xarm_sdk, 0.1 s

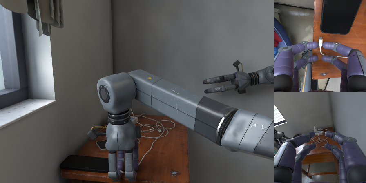R 564 -48 925, 62 76 -18, 71 -65 -27, 29, tips 22 -25 176, 22 24 176, -22 24 176, -22 -24 176. L 409 486 745, 5 -14 -99, 76 -64 13, 10, tips 22 15 156, 22 -14 155, -22 -15 156, -22 15 156. Camera -128 812 1132, 81 -55 -21, -56 -83 0
right.set_servo_cartesian([563.9, -48.3, 925.4, -123.7, -71.2, -6.9])
right.set_gripper_position(166)
right.move_thumb(22.1, -24.5, 176.0)
right.move_index(22.1, 24.1, 176.1)
right.move_middle(-22.1, 24.1, 176.1)
right.move_ring(-22.1, -24.1, 176.1)
left.set_servo_cartesian([409.2, 486.0, 744.6, 172.6, 4.6, 49.2])
left.set_gripper_position(58)
left.move_thumb(22.3, 15.1, 155.5)
left.move_index(22.1, -14.4, 155.5)
left.move_middle(-22.1, -14.8, 156.2)
left.move_ring(-22.1, 14.7, 156.0)

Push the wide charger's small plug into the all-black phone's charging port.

right.set_servo_cartesian([563.9, -48.2, 925.4, -123.7, -71.1, -6.9])
right.set_gripper_position(168)
right.move_thumb(22.1, -24.8, 176.1)
right.move_index(22.1, 24.2, 176.2)
right.move_middle(-22.1, 24.2, 176.2)
right.move_ring(-22.1, -24.2, 176.2)
left.set_servo_cartesian([409.3, 485.9, 743.8, 172.6, 4.7, 49.2])
left.set_gripper_position(33)
left.move_thumb(22.3, 11.6, 156.5)
left.move_index(22.1, -11.4, 156.5)
left.move_middle(-22.1, -10.8, 156.2)
left.move_ring(-22.1, 10.7, 156.0)
